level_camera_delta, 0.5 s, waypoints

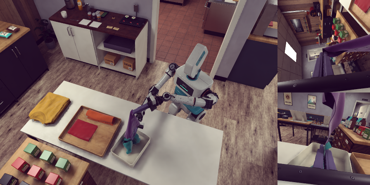R -70 1561 767, -32 17 -93, -95 0 32, 4. L -37 1154 776, -90 17 -39, 16 98 7, 2. Base. Camera 1721, 0 77 64, 100 1 0

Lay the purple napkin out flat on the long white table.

R502400509523492559498 L535491490500504500499 B500500500
